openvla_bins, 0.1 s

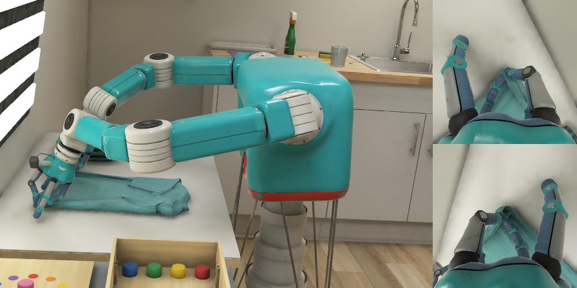R -418 68 1726, -50 84 22, 86 51 3, 0, tips 0 -8 120, 76 0 122, 0 5 118, -83 0 119. L -422 137 1500, -52 83 20, -84 -45 -30, 0, tips 0 8 120, 75 0 122, 0 -5 118, -83 0 119. Base. Camera 1343, 8 -96 -28

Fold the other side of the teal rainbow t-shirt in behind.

126 128 128 129 126 128 0 128 128 128 128 128 128 128 128 128 128 128 128 127 128 128 128 128 129 0 128 128 128 128 128 128 128 128 128 128 128 128 128 128 128
